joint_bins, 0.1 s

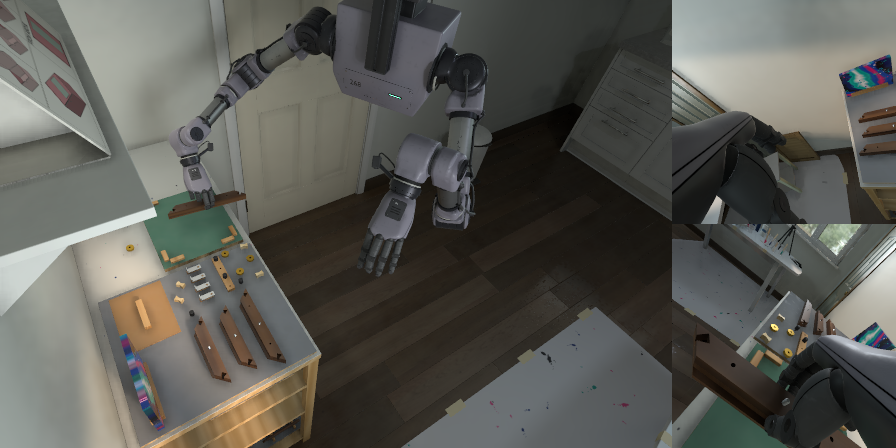R joints -14 50 93 87 -58 -70, 356 -449 98, 3 2 -100, 54 84 3, 26, tips 16 26 124, 22 67 125, 5 66 125, -12 43 56, -28 40 51. L joints 35 16 118 -162 115 -172, 520 209 436, 0 0 -100, -100 0 0, 96, tips 15 12 123, 26 -105 124, 5 -106 125, -16 -106 122, -40 -102 103. Torso joints 709. Base. Camera 1107 350 1142, -63 -26 -73, -46 88 8

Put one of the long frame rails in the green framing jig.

128 126 129 117 137 149 29 127 129 128 128 128 128 128 128 128 128 128 128 128 128 128 128 128 128 128 128 128 255 128 128 128 128 128 128 128 128 128 128 128 128 128 128 128 128 128 128 128
